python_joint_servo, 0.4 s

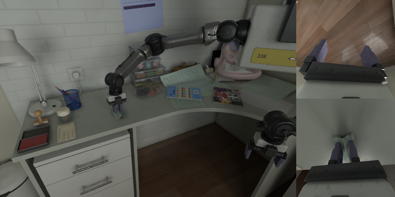R joints 6 79 -29 71 87 -65 -67, 355 -708 768, 1 0 -100, -78 62 -1, 21. L joints 42 16 -76 103 44 -97 78, 379 -7 731, 0 0 -100, 0 100 0, 94. Torso joints 300. Camera 978 -250 1263, -80 -35 -49, -40 92 0
right.servo_j([0.109, 1.383, -0.499, 1.233, 1.516, -1.139, -1.166])
right.gripper.move(0.021)
left.servo_j([0.725, 0.277, -1.328, 1.793, 0.774, -1.692, 1.361])
left.gripper.move(0.094)
torso.move(0.300)

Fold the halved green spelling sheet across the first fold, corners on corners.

right.servo_j([0.108, 1.389, -0.498, 1.238, 1.521, -1.141, -1.164])
right.gripper.move(0.034)
